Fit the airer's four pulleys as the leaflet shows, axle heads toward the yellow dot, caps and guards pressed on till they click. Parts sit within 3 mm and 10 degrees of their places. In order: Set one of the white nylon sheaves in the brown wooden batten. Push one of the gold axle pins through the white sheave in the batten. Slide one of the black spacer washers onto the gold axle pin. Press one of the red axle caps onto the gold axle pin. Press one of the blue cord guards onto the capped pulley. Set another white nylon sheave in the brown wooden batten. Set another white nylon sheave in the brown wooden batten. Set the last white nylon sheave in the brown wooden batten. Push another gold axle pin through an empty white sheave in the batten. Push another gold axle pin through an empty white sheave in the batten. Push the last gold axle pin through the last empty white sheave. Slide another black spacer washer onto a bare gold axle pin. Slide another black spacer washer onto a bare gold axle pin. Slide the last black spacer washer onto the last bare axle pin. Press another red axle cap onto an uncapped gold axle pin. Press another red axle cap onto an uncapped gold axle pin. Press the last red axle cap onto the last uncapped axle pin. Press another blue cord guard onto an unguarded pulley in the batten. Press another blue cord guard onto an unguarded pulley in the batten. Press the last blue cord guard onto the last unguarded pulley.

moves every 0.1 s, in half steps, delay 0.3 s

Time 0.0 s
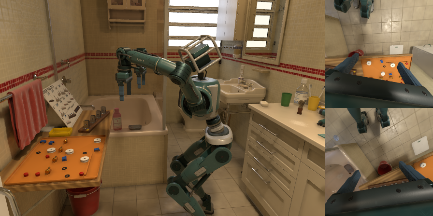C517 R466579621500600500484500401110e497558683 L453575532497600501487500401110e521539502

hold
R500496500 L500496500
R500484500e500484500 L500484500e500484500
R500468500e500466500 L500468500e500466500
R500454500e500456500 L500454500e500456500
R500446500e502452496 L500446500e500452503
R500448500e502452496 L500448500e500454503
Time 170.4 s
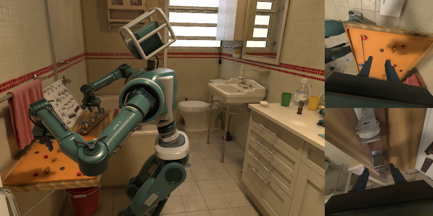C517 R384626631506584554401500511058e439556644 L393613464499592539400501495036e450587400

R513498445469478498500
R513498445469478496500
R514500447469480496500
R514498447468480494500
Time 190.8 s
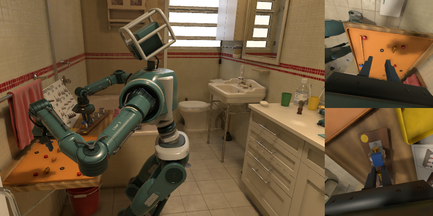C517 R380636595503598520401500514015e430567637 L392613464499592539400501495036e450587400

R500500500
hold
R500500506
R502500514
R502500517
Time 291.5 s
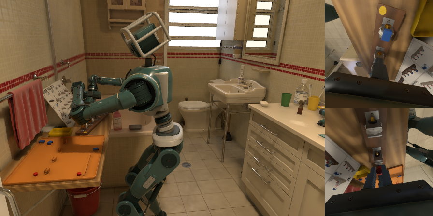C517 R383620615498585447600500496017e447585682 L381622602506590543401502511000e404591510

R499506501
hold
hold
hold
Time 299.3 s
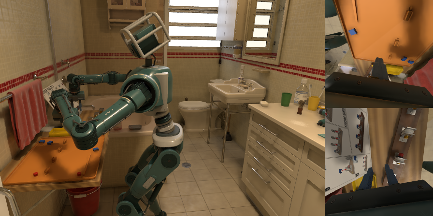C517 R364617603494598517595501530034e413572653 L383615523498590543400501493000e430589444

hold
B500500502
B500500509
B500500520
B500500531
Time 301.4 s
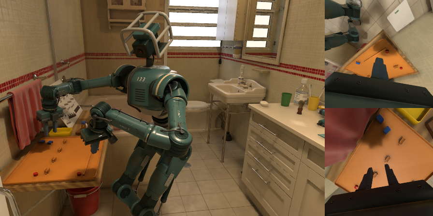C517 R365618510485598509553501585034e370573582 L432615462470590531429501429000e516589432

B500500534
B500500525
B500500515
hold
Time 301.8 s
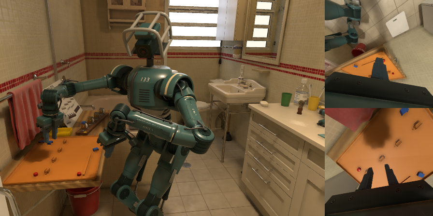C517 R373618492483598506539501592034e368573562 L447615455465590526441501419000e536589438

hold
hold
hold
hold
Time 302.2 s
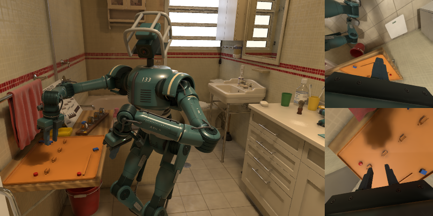C517 R376617487483598506536501593034e368573556 L451615453464590525444501417000e542589441

R499502496501498504500
R496506490504494510500
R494510481506490519500
R493512474509488525500
R493514471508486530500
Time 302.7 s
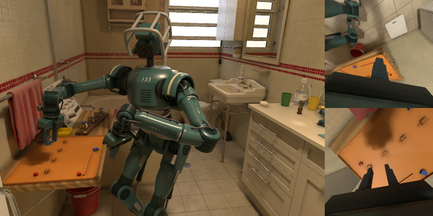C517 R375618487481598506535501594034e368573556 L450615453464590525444501417000e542589440

R492518470508484533500
R492518470507482532500
R492518470507482532500
R493518471505484533500
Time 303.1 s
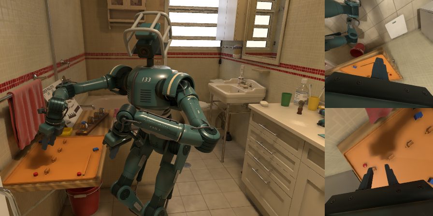C517 R374621482462592509525501597034e371572549 L451615453464590525444501417000e542589440

R495520470502484533500
R495520470502484533500
R492520470502484533500
R488526468501484531500e526502472
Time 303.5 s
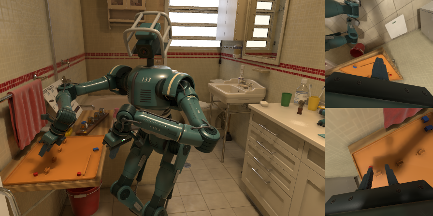C517 R372625475440580507513501599034e376572541 L451615453464590525444501417000e542589440

R480532469500484530500e526500472
R470538479500488521500e518508484
R467542490499494511500e510518493
R473534497
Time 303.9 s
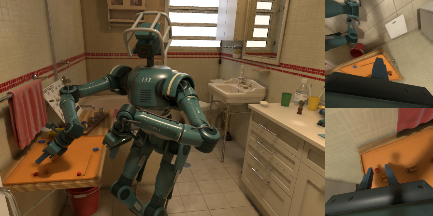C517 R370631469423563500501501600034e382574534 L451615453464590525444501417000e542589440

R483522499
R492510500
R496506501
R499502501
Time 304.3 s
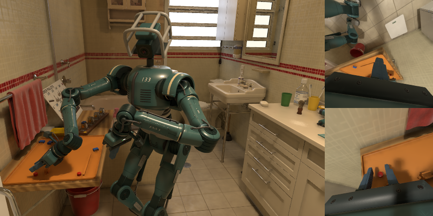C517 R364638467418557497497501600034e385576532 L450615453464590525444501417000e542589440

hold
hold
R503508497500498500500
R504516496
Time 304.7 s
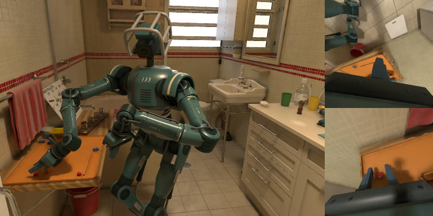C517 R363639467418557497497501600034e385577532 L451615453464590525444501417000e542589440

R504522499
R503522500
R501516501
R500506500
hold
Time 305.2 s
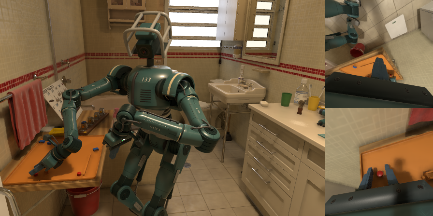C517 R363642466418557496496501600034e386579532 L451615453464590525444501417000e542589440

R500500500500500500475
hold
hold
hold
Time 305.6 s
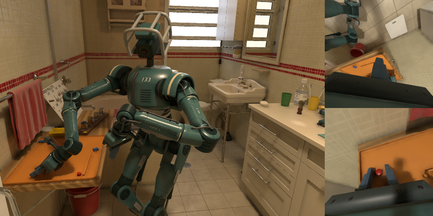C517 R363644466418557496496501600034e386580532 L451615453464590525444501417000e542589440

hold
hold
hold
hold
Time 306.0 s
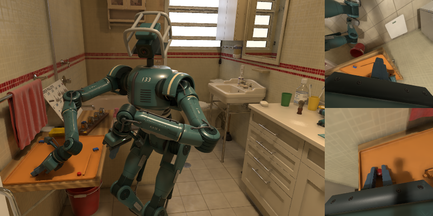C517 R363644466418557496496501600017e386580532 L451615453464590525444501417000e542589440

R500486500
R503470500
R515450502500502497500
R525440507500504492500
R522448515500508482500
R513464523502512472500
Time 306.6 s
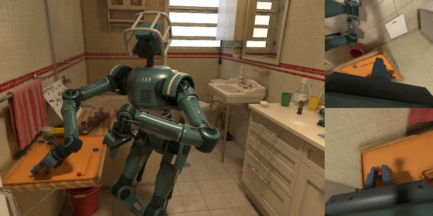C517 R364640467418557496496501600017e385578532 L450615453464590525444501417000e542589440

R504474529500514467500
R501478531499514469500
R500480530498514467500
R501480528498514467500
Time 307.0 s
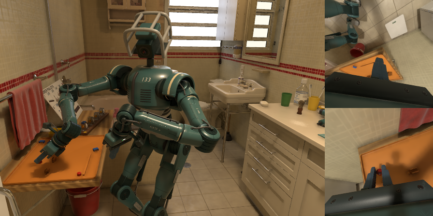C517 R368630470428569501502501600017e381572535 L450615453464590525444501417000e542589440

R501478528498514467500
R501480528496514469500
R500480527495514467500
R501480526493512468500
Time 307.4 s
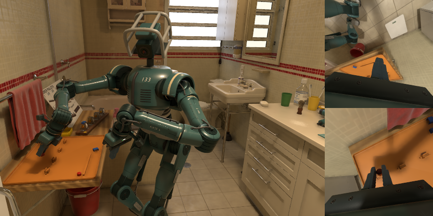C517 R369625476447585506513501599017e375569542 L451615453464590525444501417000e542589440

R501478526495512470500
R500480527494512473500
R497486521494510478500
R498492515496506487500
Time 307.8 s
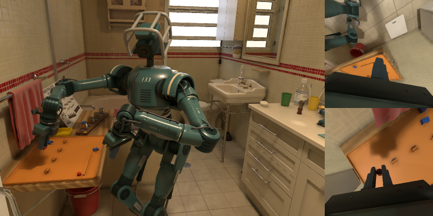C517 R369620482469595506523501597017e370568550 L451615453464590525444501417000e542589440

R501496507499502493500
R501500501
hold
hold
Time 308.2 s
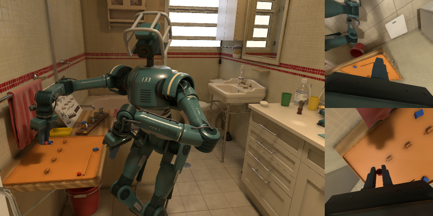C517 R368617486482598504529501596017e367568557 L450615453464590525444501417000e542589440

hold
B500500495
B500500487
B500500477
B500500468
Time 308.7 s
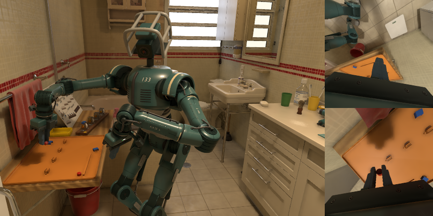C517 R369617486483598504529501596017e367568557 L450615453464590525444501417000e542589440

B500500459
B500500451
B500499444
B500499437
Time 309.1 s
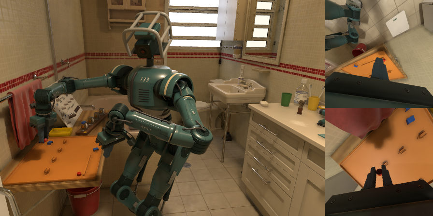C517 R363617496483598506536501593017e367568565 L443615457466590528437501422000e534589437

B500500432
B500500427
B500500422
B500499420
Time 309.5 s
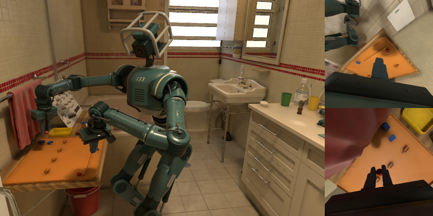C517 R354617519485598508552501586017e369568585 L425615467472590533425501434000e514589432

B500499418
B500499418
B500500418
B500500419
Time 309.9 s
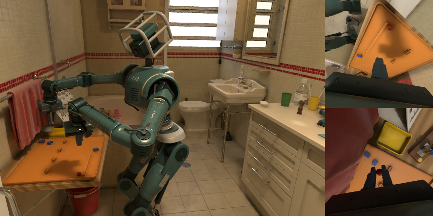C517 R349617552487598512570501571017e378568612 L406615484480590539412501453000e484589430

B500500423
B500500426
B500499431
B500499437
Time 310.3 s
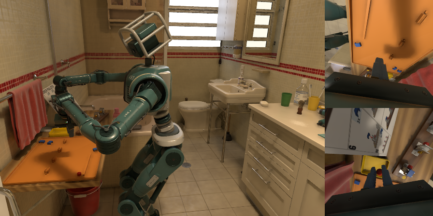C517 R351617586490598514585501552017e395568637 L390615507490590542403501476000e453589435

B500500443
B500500451
B500500458
B500500467
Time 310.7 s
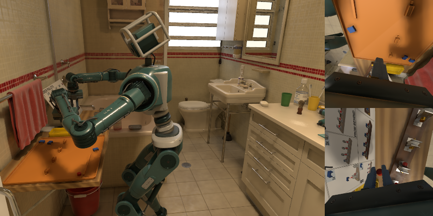C517 R359617614493598516594501534017e413568656 L382615528499590543400501496000e428589446

B500500476
B500500486
hold
hold
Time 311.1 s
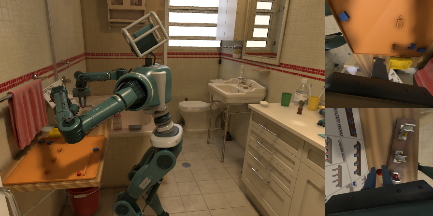C517 R366617628495598517597501523017e426568665 L379615541504590543400501508000e414589455

L500500503 B500500500
R504500502496502498500 L501500516
R510500505490504498500 L502502533
R516502509480508496500 L504504564
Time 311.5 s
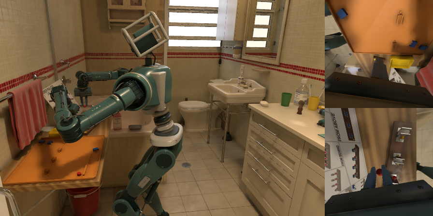C517 R368617630496598517598501521017e429568666 L379615543505590543400501509000e412589457

R522504513472512496500 L505506592
R526504517468514494500 L504508606
R529504520466514495500 L504508606
R529504517466514495500 L507508607
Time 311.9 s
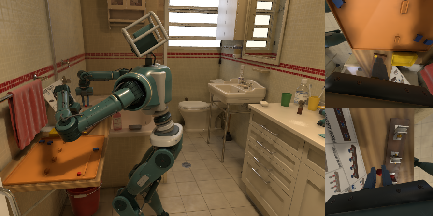C517 R370617632498600507599501517017e431569669 L379616553505590543400501509000e408590463

R529504517468514497500 L510506607
R529502517466514498500 L509504605
R529502517465514500500 L509506605501502501500
R529502517467514500500 L507508604
